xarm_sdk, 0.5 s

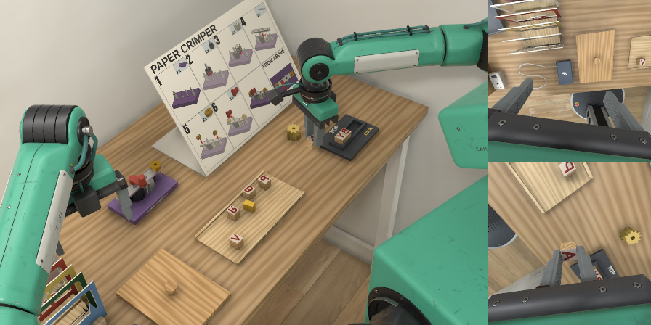R 621 -146 118, 0 0 -100, 99 -11 0, 23. L 519 399 296, 0 0 -100, 0 -100 0, 110. Camera -141 503 1013, 62 -37 -70, -57 -82 -6
right.set_servo_cartesian([620.7, -145.8, 118.0, 179.9, 0.2, 83.8])
right.set_gripper_position(180)
left.set_servo_cartesian([519.1, 398.7, 296.1, 179.9, 0.1, 0.0])
left.set_gripper_position(850)

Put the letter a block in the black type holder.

right.set_servo_cartesian([640.8, -210.9, 117.2, 180.2, 0.1, 91.9])
right.set_gripper_position(151)
left.set_servo_cartesian([519.1, 398.5, 295.7, 180.0, 0.1, 0.0])
